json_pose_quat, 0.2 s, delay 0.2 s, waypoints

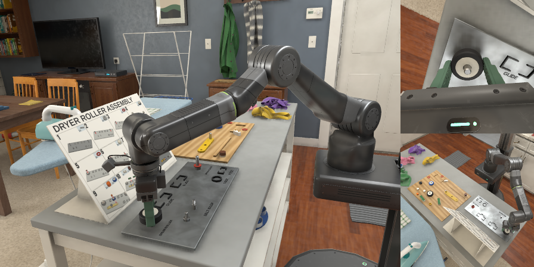R 555 540 44, 0 0 -100, 49 -87 0, 56. Base. Camera 181 1100 484, 36 -88 -33, -93 -36 -4
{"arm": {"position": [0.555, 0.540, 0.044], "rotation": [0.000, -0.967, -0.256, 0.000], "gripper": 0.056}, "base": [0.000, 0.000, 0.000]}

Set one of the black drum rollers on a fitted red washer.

{"arm": {"position": [0.554, 0.540, 0.043], "rotation": [0.001, -0.967, -0.256, -0.001], "gripper": 0.071}, "base": [0.000, 0.001, 0.000]}
